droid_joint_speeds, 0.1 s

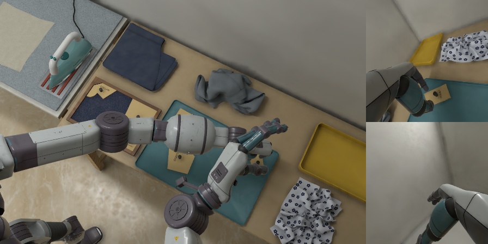R joints -26 126 44 123 -1 -53 92, 721 -221 1576, 94 -15 -31, 34 39 85, 119, tips 21 -14 152, 30 130 154, 6 130 154. L joints 69 -1 -63 39 41 -49 21, 903 -121 880, -2 0 -100, -94 34 2, 17, tips 22 -32 153, 23 -83 155, 8 -55 93. Torso joints 569. Camera 395 -351 2489, 19 30 -93, 86 -52 1

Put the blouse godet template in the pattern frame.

[0.03, 0.00, 0.00, 0.01, 0.01, 0.00, -0.01, 0.00, 0.000, 0.000, 0.000, 0.000, 0.000, 0.000, 0.000, 0.000, 0.000, 0.17, -0.29, -0.38, -0.67, 0.48, 0.36, -0.26, 0.87, 0.000, 0.000, 0.000, 0.000, 0.000, 0.000, 0.000, 0.000, 0.000, -0.004]
